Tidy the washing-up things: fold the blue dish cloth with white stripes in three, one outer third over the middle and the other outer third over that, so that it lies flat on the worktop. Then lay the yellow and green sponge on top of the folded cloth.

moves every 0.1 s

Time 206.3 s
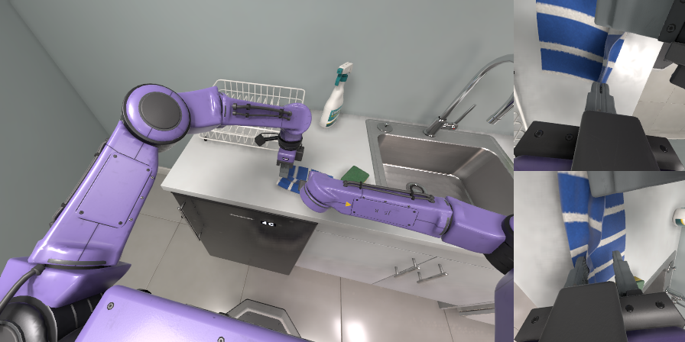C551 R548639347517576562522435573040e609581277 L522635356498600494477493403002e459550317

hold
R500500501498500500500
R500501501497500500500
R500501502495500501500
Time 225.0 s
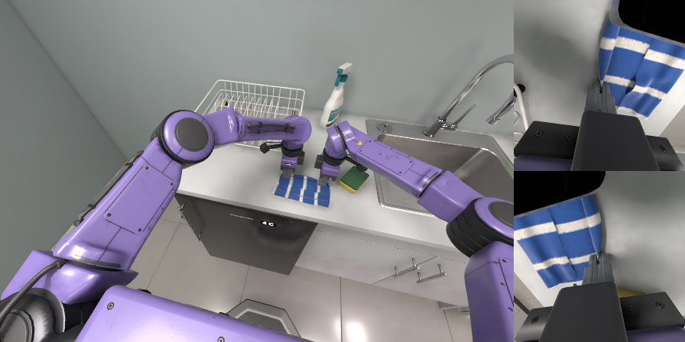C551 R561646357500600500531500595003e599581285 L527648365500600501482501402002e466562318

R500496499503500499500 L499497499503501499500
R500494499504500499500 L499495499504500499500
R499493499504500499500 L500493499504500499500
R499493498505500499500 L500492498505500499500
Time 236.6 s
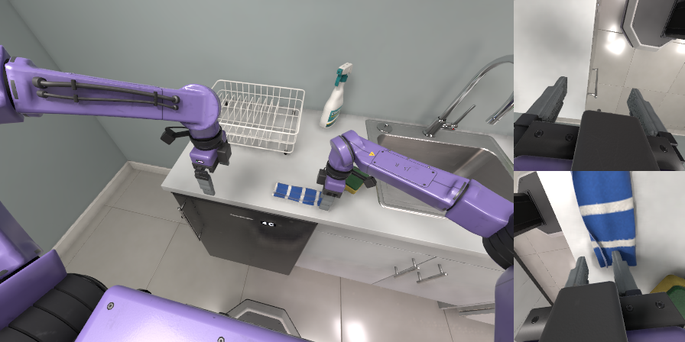C551 R557642335495599485531516594038e609579278 L473608333500600502477502403094e406524291

hold
hold
hold
R500500499
R500500498
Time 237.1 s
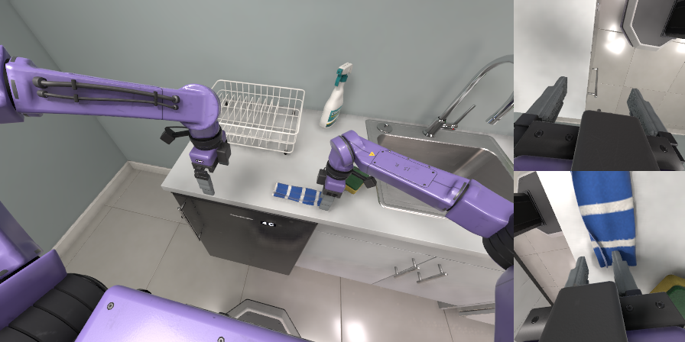C551 R557642335495599485531516594038e609579278 L473608333500600502477502403094e406524291

R499500496501500500500
R499501495502500499500
R499501495
R500501495502500499500
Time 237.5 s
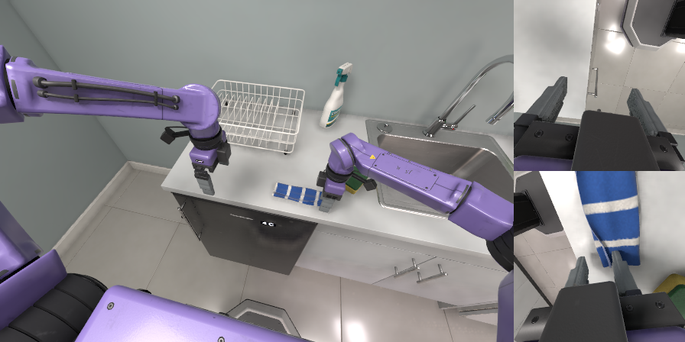C551 R557642333496599486531514594038e610579277 L473608333500600502477502403094e406524291

R500500494502500499500
R500500494503500499500
R500500494504500499500
R499500494505500499500
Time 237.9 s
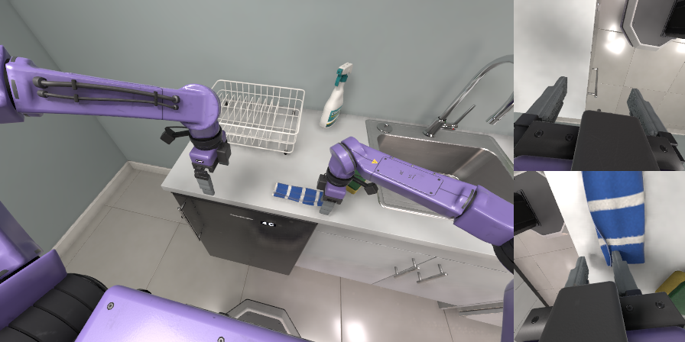C551 R557642331497600491531510595038e612579275 L473608333500600502477502403094e406524291

R499501494505500499500
R498501495504500499500
R499503496503500499500
R499503496502500499500
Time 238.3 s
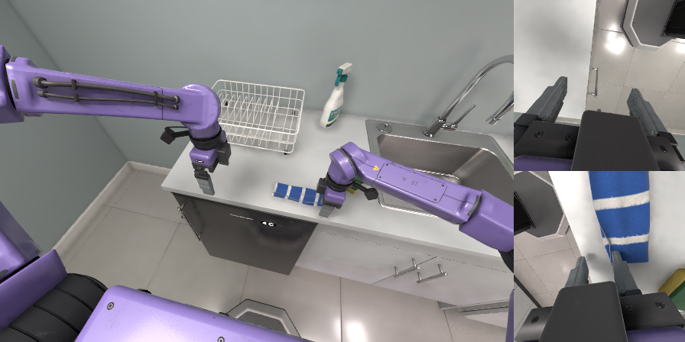C551 R556643329498600495531505595038e614579273 L473608333500600502477502403094e406524291

R500504497502500499500
R500503498
R500503499
R499501499
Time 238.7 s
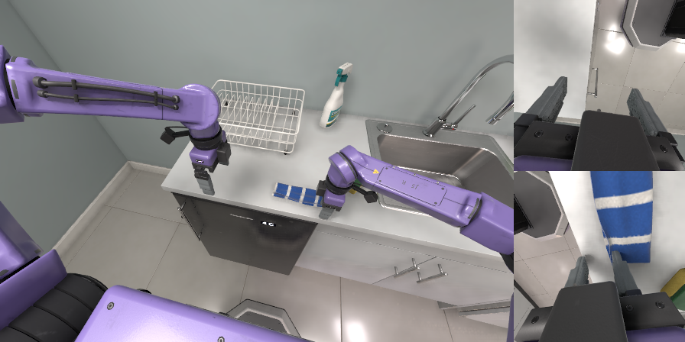C551 R556644328499600497531503595038e614580272 L473608333500600502477502403094e406524291

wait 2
R500500500
hold
R500502500
R500503500
R500504500
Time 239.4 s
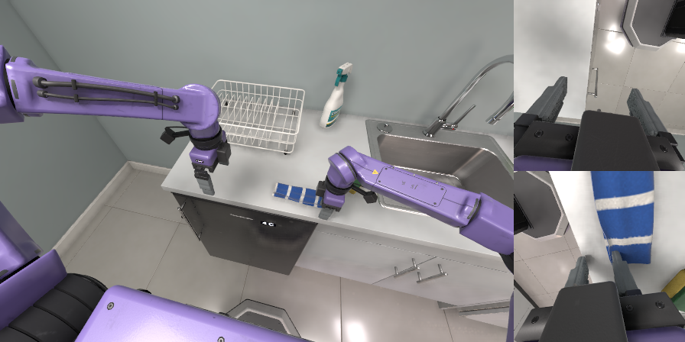C551 R556644328499600497531503595038e614580272 L473608333500600502477502403094e406524291

R500504500
hold
hold
R501501500
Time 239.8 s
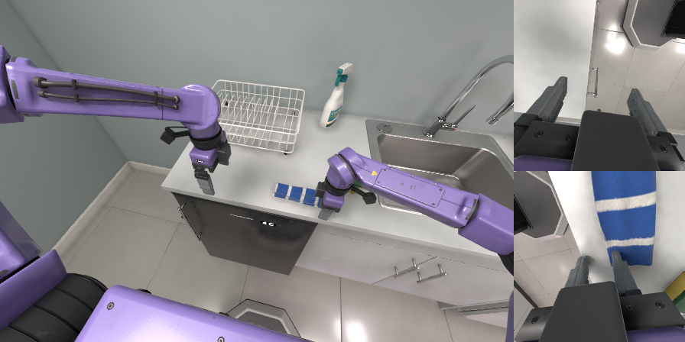C551 R556645328499600497531503595038e614580273 L473608333500600502477502403094e406524291

hold
R500501499
hold
R500502500
hold
R500502500
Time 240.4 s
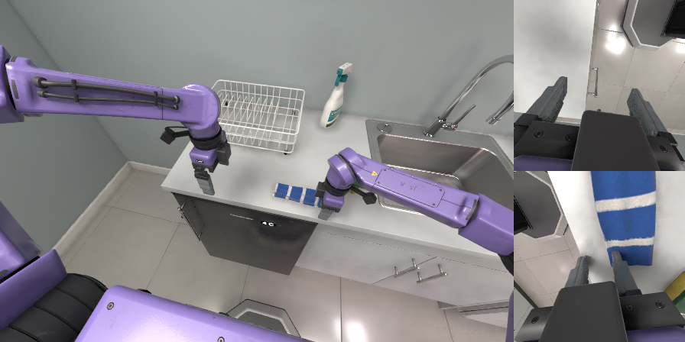C551 R556645328499600497531503595038e614580272 L473608333500600502477502403094e406524291

hold
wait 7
R500499500
R501498500
R501496500
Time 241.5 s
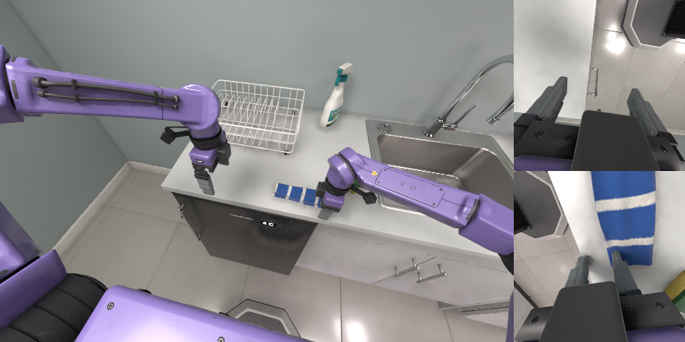C551 R556645328499600497531503595038e614580272 L473608333500600502477502403094e406524291

R500493500
R499490500
R499489500
R500489501
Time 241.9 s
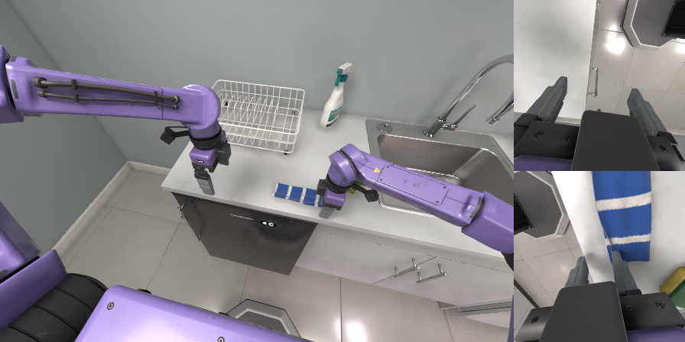C551 R556642328499600497531503595038e614579272 L473608333500600502477502403094e406524291

R500490501
R500491501
R500494500
hold
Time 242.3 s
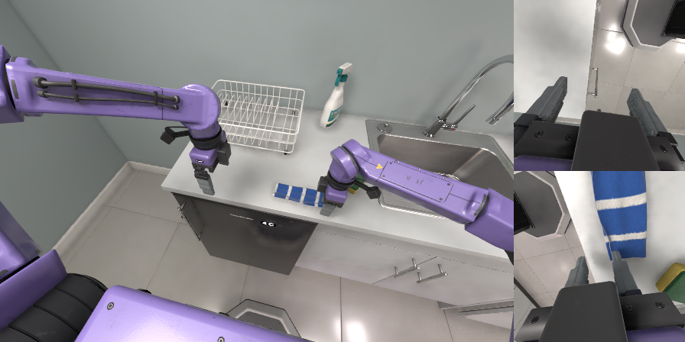C551 R556639329499600497531503595038e614577272 L473608333500600502477502403094e406524291

hold
R500499500
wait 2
R498499501
R495499502
R491498503499500500500
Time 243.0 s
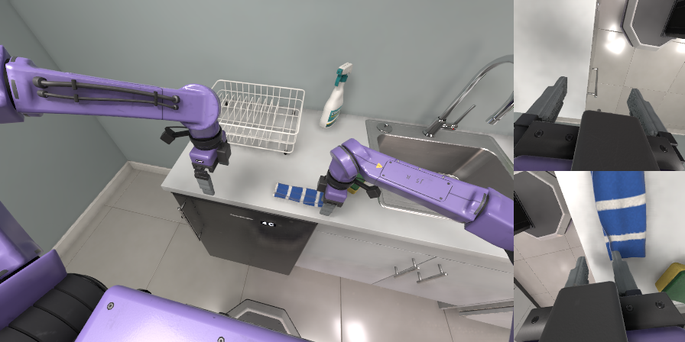C551 R555639329499600497531503595038e614577273 L473608333500600502477502403094e406524291

R488498504499499500500
R486497506
R484497507499499501500
R482497508499499501500
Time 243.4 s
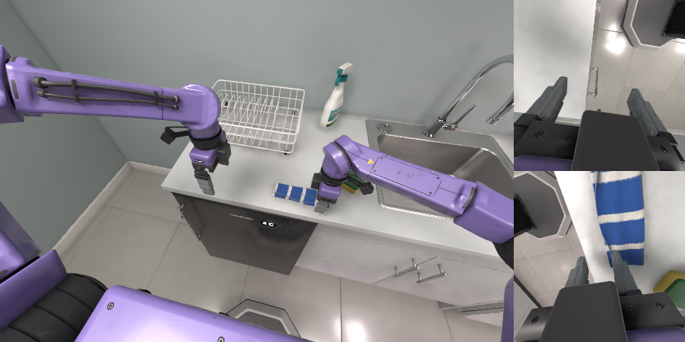C551 R551638331499600496530504595038e610577276 L473608333500600502477502403094e406524291

R480498509498498501500
R477499510
R476499511498499500500
R475500510498500500500
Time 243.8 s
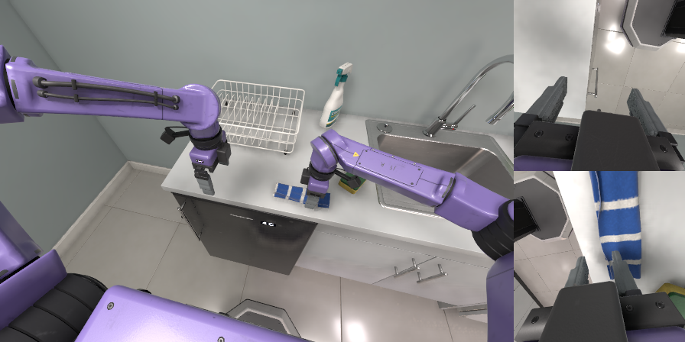C551 R544637334499600494528507596038e604577282 L473608333500600502477502403094e406524291

R475500510498500501500
R474500510498499501500
R474500510498499501500
R475501510498499501500
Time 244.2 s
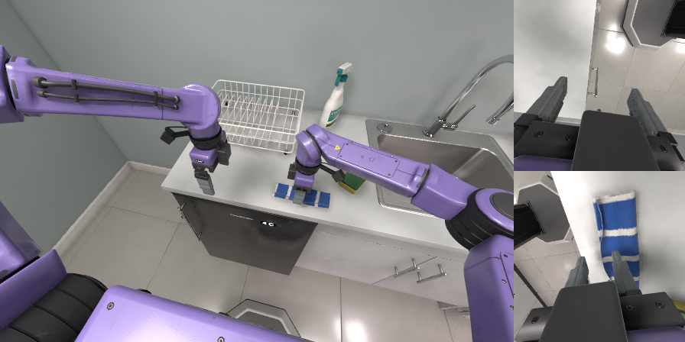C551 R534637338498599490528510596038e595577287 L473608333500600502477502403094e406524291

R477501510498500501500
R478502509498500501500
R479502508
R480504507499499501500
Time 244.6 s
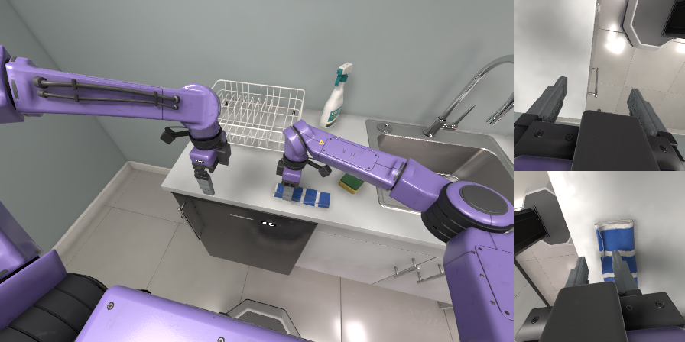C551 R526638341497599487527513595038e587578291 L473608333500600502477502403094e406524291

R481506507499500501500
R486507505
R491508503499500500500
R497508500
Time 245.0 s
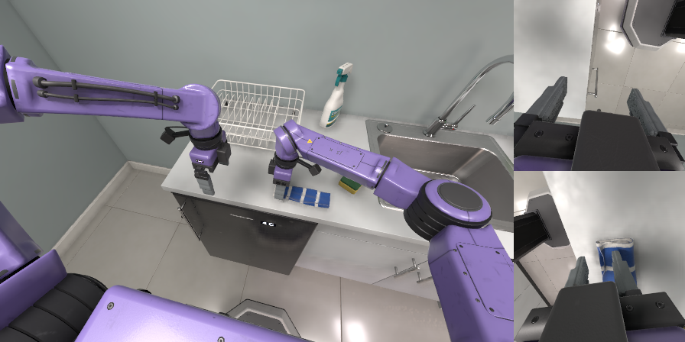C551 R521640343497599486527515595038e581579292 L473608333500600502477502403094e406524291

R499508497
R500505496501500500500
R499503494502500500500
R498501493504500499500
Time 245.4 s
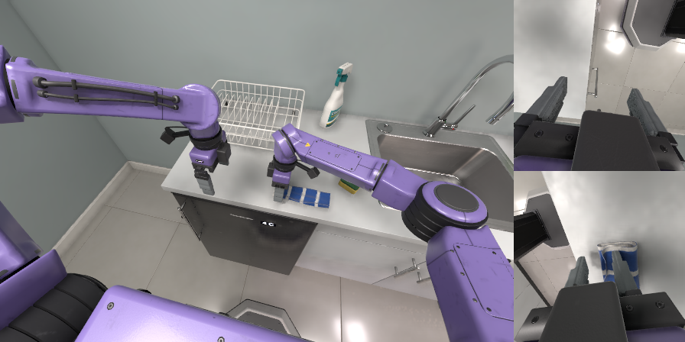C551 R521642342497599486527514595038e581580292 L473608333500600502477502403094e406524291

R498501493505500499500
R498500493505500499500
R499500493505500499500
R498501493504500499500
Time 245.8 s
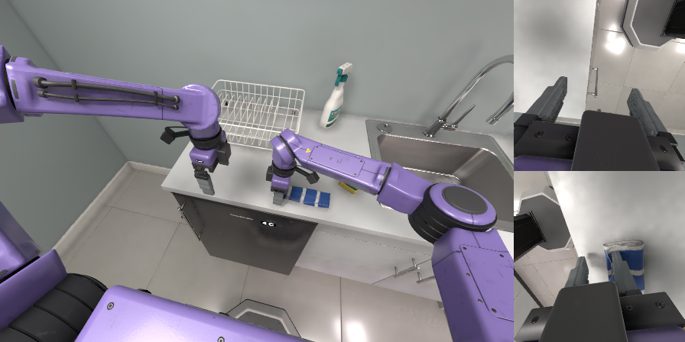C551 R520643339498600492527508596038e584581291 L473608333500600502477502403094e406524291

R498502494504500499500
R499503496503500499500
R499504497503500499500
R500504498
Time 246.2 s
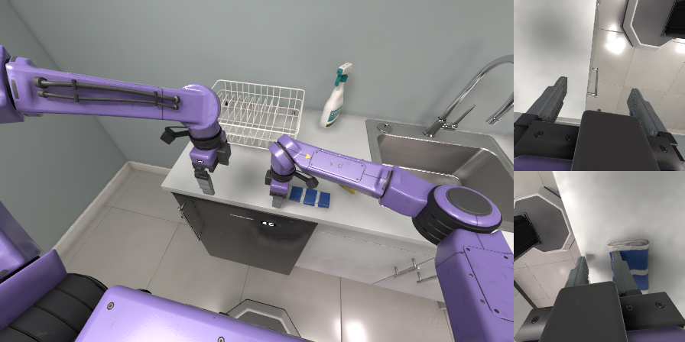C551 R519643338499600497527503596038e585581291 L473608333500600502477502403094e406524291

R500503498
hold
hold
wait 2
R500502499
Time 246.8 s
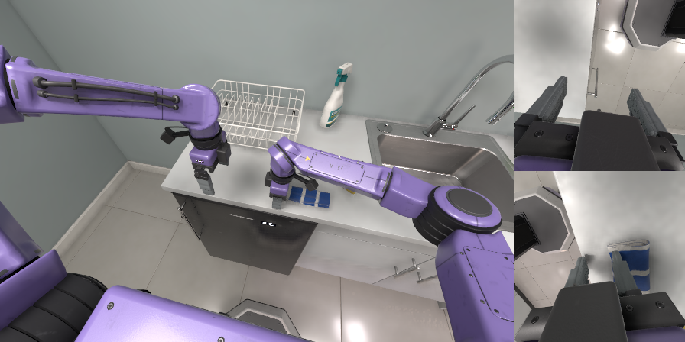C551 R519644337500600498527502596038e586581291 L473608333500600502477502403094e406524291

R500503499
hold
R500502500
hold
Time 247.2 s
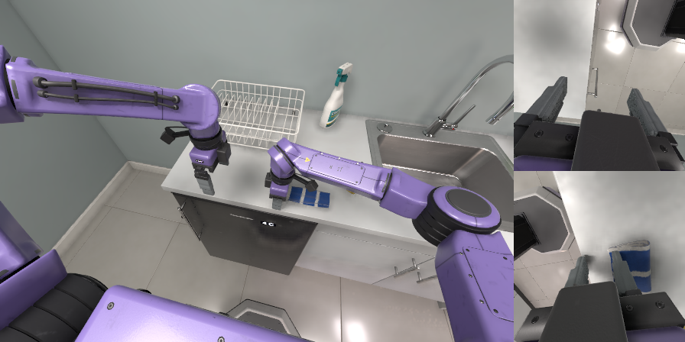C551 R519645337500600497527503596038e586582291 L473608333500600502477502403094e406524291

R500501500
R500502500
R500503500
R500503500
hold
L500500500
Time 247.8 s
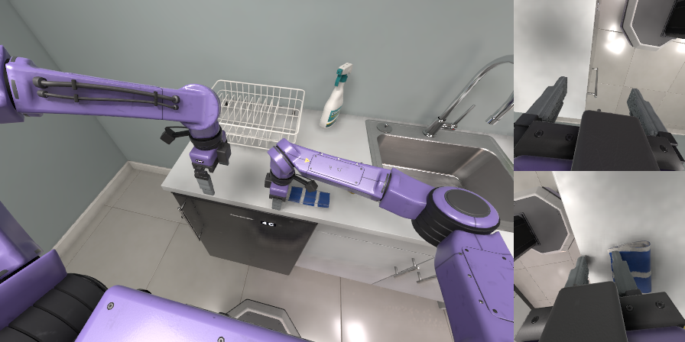C551 R519645337500600498527502596038e586582291 L473608333500600502477502403094e406524291

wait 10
R500496501
R500491501
R500485500
R501482499500500500504
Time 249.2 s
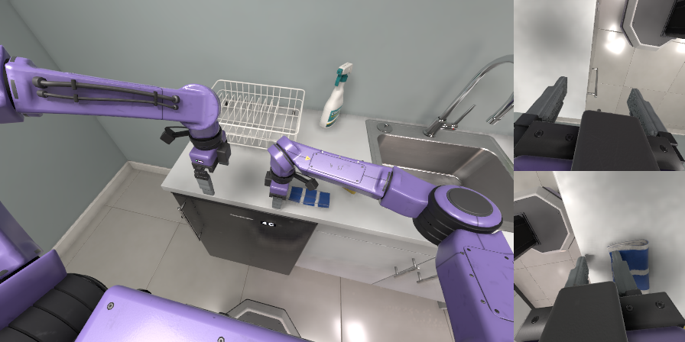C551 R519644337500600498527502596038e586581291 L473608333500600502477502403094e406524291

R503482499500497500500
R506482501500494500505
R511482504500491500500
R517482507501490500506
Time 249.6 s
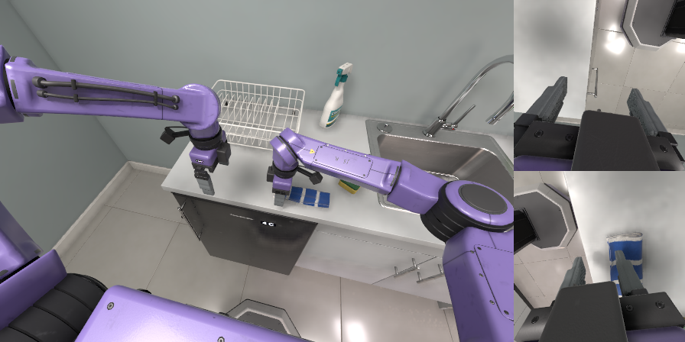C551 R521637338500600498521502598048e587577291 L473608333500600502477502403094e406524291

R524482509501488500500
R530484510501487500507
R536486511501487500500
R539489511501487500507
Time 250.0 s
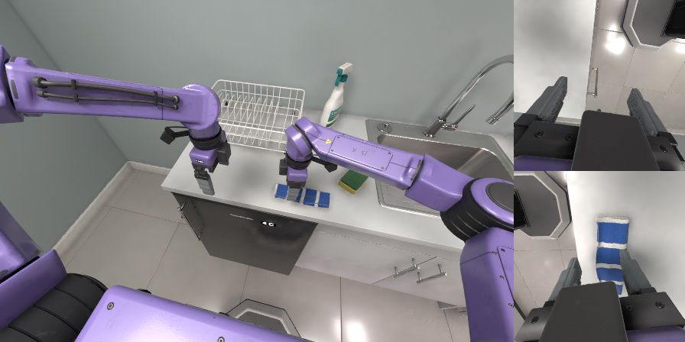C551 R529631341500600499508501600061e593572288 L473608333500600502477502403094e406524291

R540492511501486500500
R540495511501485499505
R540497511501484499500
R540499511500484499505
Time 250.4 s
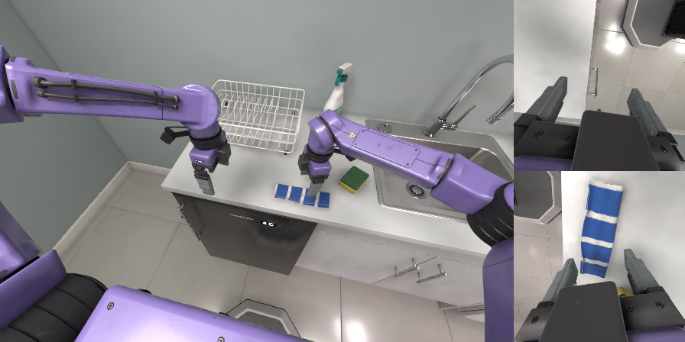C551 R544629346500600500488500599073e600569284 L473608333500600502477502403094e406524291

R540500511500484500500
R540501511500484500505
R539500512500484500500
R538500512500484500505
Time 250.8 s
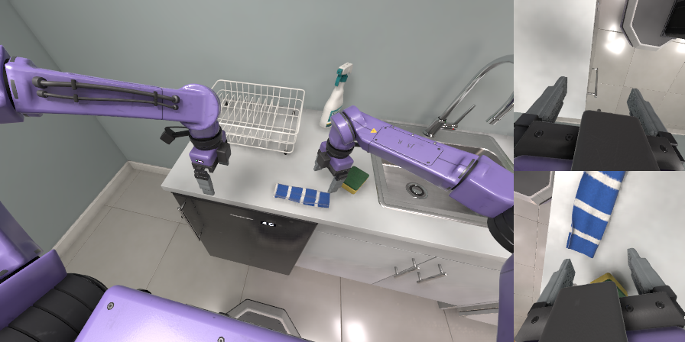C551 R558629350500600500469500595083e605568281 L473608333500600502477502403094e406524291

R537500512500485500500
R536499511500485500504
R535499511500486499500
R534499510500487499500
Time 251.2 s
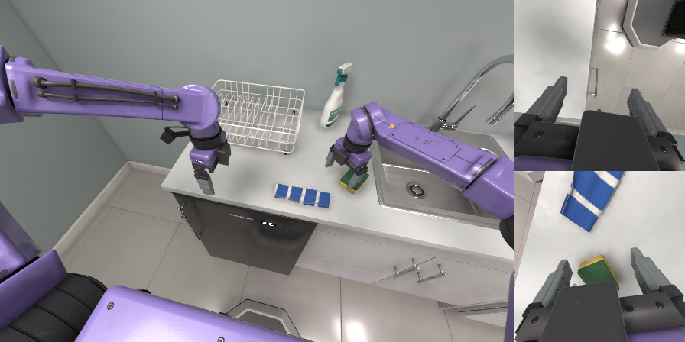C551 R571628354500600500452500588092e607567279 L473608333500600502477502403094e406524291

R530500510500488500500
R526501509501489500500
R523505508501490500500
R521510507500492500500
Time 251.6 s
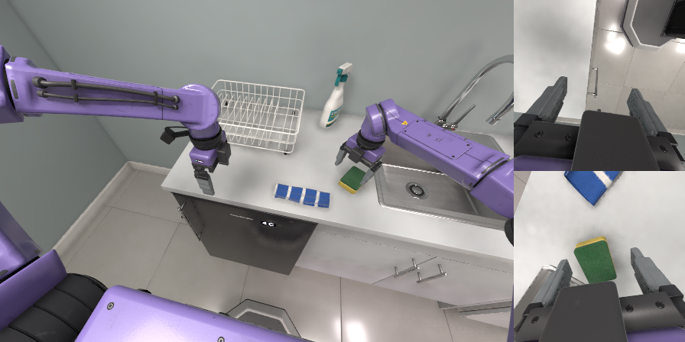C551 R580629358500600500440500580092e608567278 L473608333500600502477502403094e406524291

R519512507500493500500
R516512507500494500500
R513511506500495499500
R510509504500496499500
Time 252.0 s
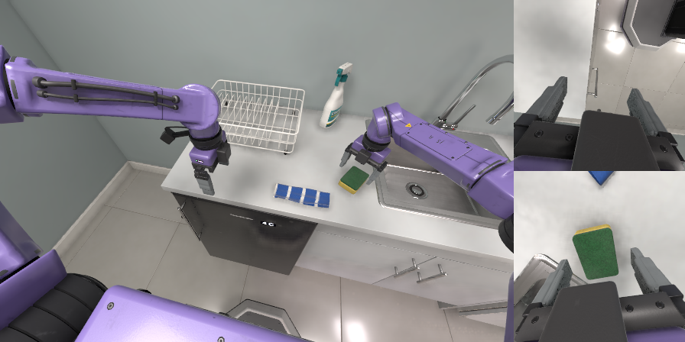C551 R586633360500600500434500575092e607569279 L473608333500600502477502403094e406524291

R507505503
R504502501501499500500
hold
R500500500
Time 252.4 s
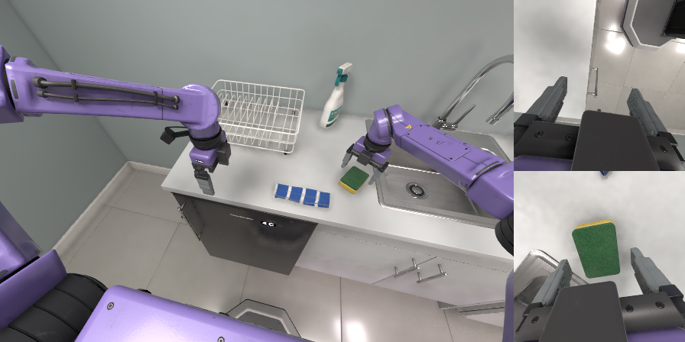C551 R588635361500600500432500574092e607570279 L473608333500600502477502403094e406524291

hold
hold
R499501499
R500502499
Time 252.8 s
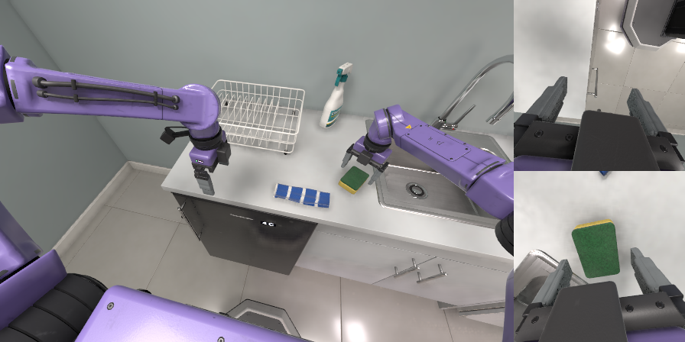C551 R588635361500600501432500574092e607570279 L473608333500600502477502403094e406524291

R500505499
R500508499
R500511499
R500512499500499500497
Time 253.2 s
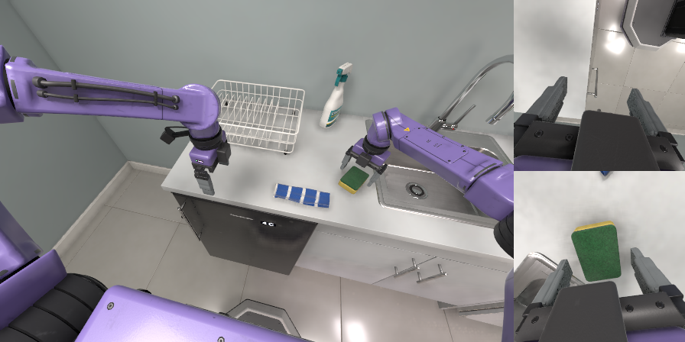C551 R588637361500600501432500574092e607571279 L473608333500600502477502403094e406524291

R501513499
R501512499
R500512499
R500511500
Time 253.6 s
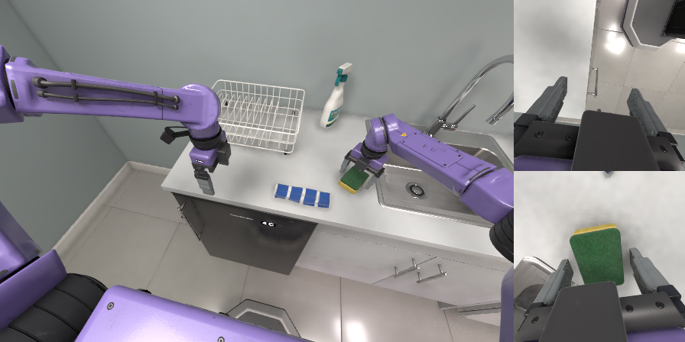C551 R588641361500600501432500573089e607573279 L473608333500600502477502403094e406524291

R500508500
R501504500500500500503
hold
R500501500500500501497
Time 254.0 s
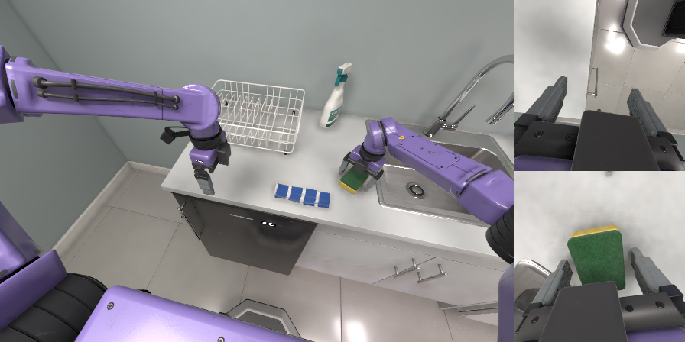C551 R588644361500600500432500573092e607574279 L473608333500600502477502403094e406524291

R500500500500501501497
R500500500500501500497
hold
R500500500500500500497
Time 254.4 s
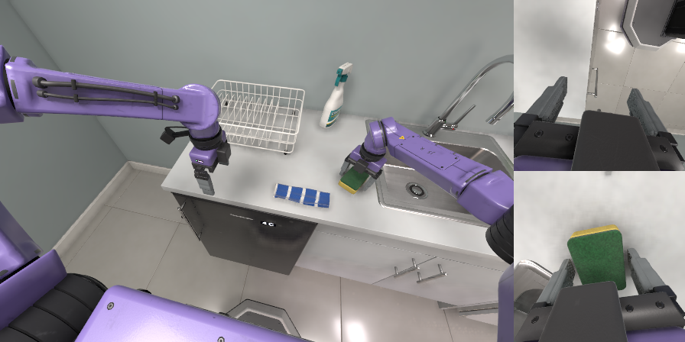C551 R588644361500600500432499574083e607574279 L473608333500600502477502403094e406524291

R500500500500499500497
R500500500500499500497
hold
R500500499500500500497
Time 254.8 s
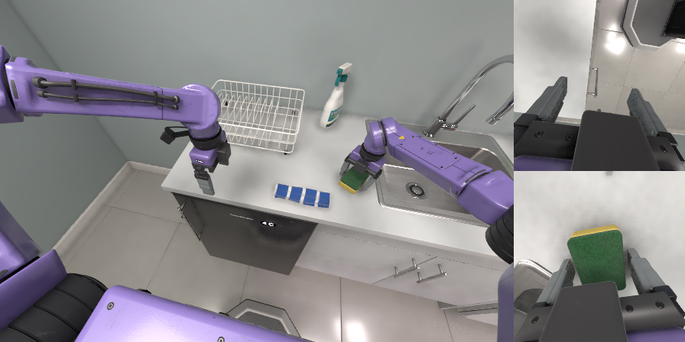C551 R588644361500600500432499573083e607574279 L473608333500600502477502403094e406524291

hold
R500500500500501500497
hold
R499500500500500500497
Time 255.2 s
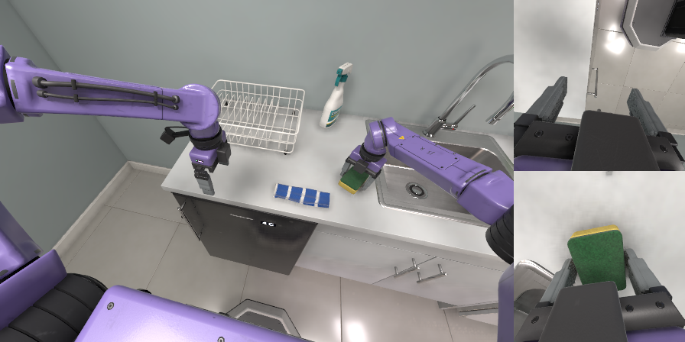C551 R588644361500600500432499573077e607575279 L473608333500600502477502403094e406524291

hold
R500500500500500500497
hold
R500499500500500500497
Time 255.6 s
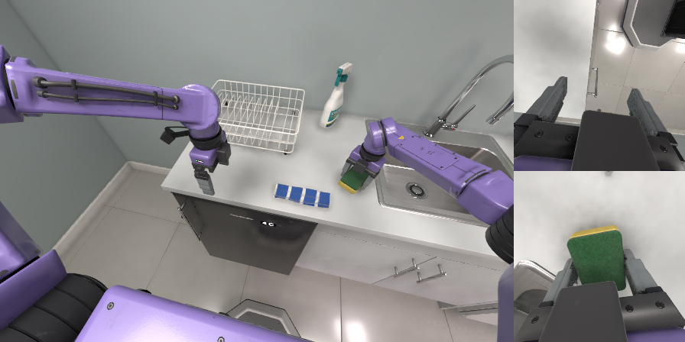C551 R588644361500600500432499573071e607575279 L473608333500600502477502403094e406524291

hold
R500500499500500500497
hold
R500500500500500500497
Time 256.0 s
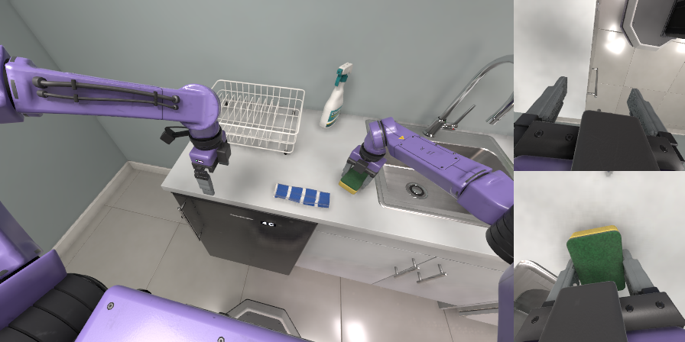C551 R588644361500600500432499573065e607574279 L473608333500600502477502403094e406524291

hold
R500500500500500500497
hold
R500500500500500500497
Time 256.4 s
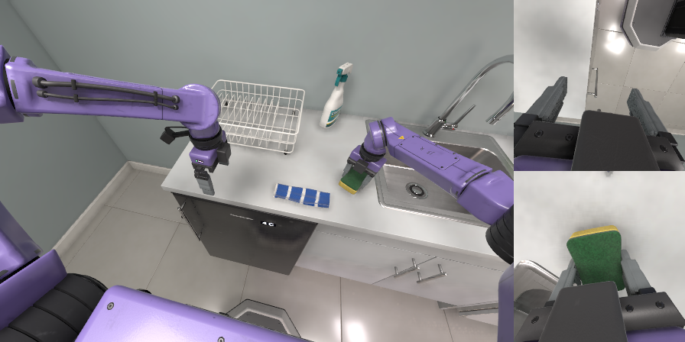C551 R588644361500600500432500573060e607574279 L473608333500600502477502403094e406524291

R500500500
R500500500500500500497
hold
R500500500500500500497
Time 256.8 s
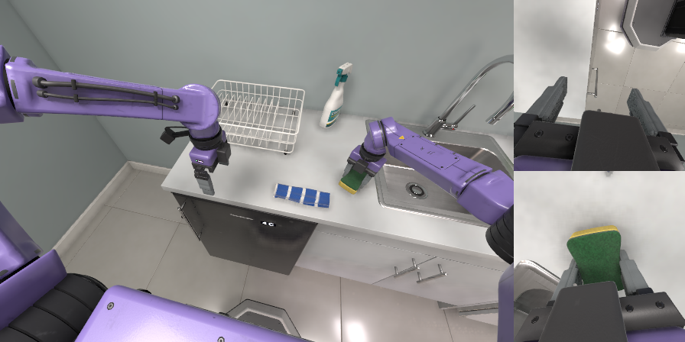C551 R588644361500600500432499573056e607574279 L473608333500600502477502403094e406524291

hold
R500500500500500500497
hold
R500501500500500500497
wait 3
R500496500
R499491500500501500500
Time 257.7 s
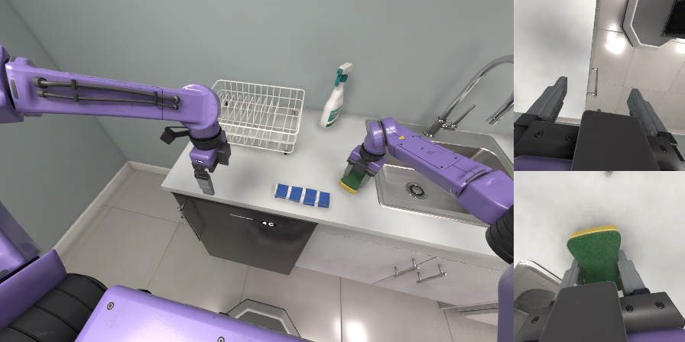C551 R588643361500600500432500573051e607574279 L473608333500600502477502403094e406524291

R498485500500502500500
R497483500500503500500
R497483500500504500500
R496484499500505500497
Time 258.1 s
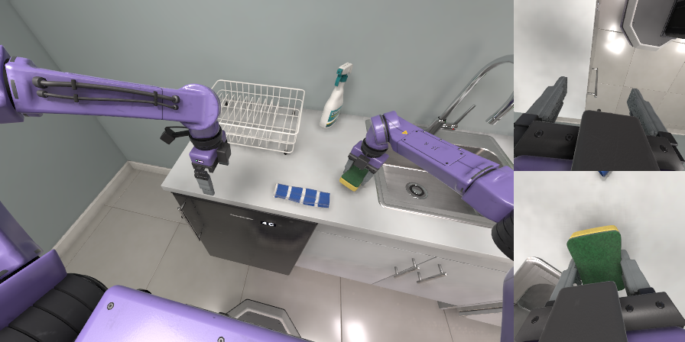C551 R587638361500600500434499575060e607572279 L473608333500600502477502403094e406524291

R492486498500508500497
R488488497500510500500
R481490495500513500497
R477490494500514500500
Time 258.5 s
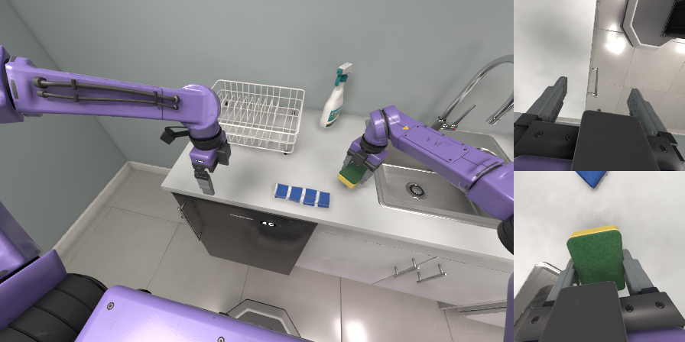C551 R584634359500600501443499582064e608570279 L473608333500600502477502403094e406524291

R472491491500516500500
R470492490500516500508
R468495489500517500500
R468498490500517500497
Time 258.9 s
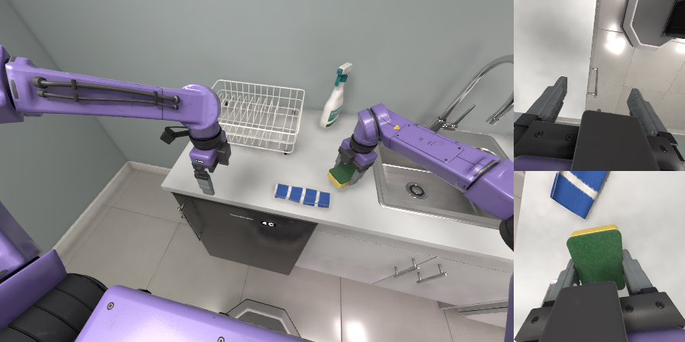C551 R574631356500600501460499592063e607568279 L473608333500600502477502403094e406524291

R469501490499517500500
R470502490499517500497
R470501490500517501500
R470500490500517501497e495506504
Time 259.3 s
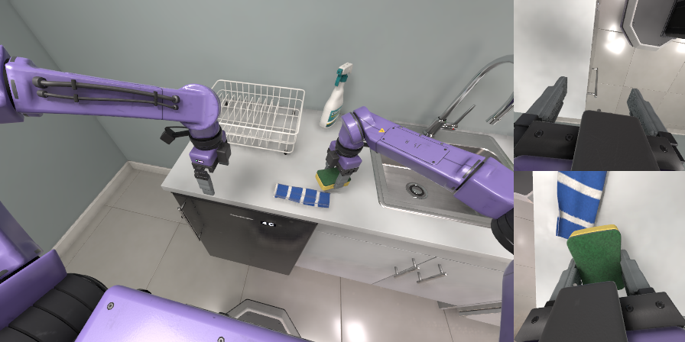C551 R563631352501600500481500598059e605569280 L473608333500600502477502403094e406524291

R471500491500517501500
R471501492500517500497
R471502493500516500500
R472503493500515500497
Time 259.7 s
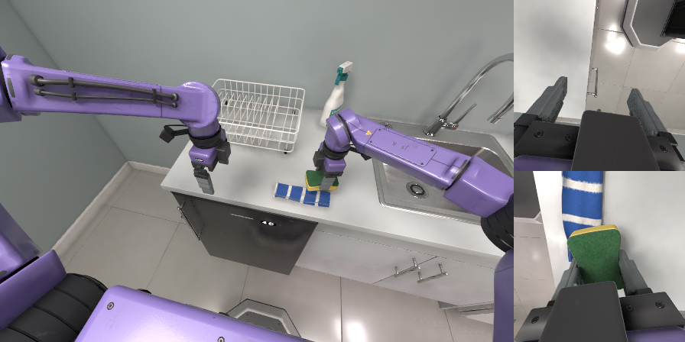C551 R555630349500600501499499600055e603570282 L473607332500600502477502403094e406524291

R475502493500514500500
R478501493500513500497
R481503494500510500500
R483507494500508500497
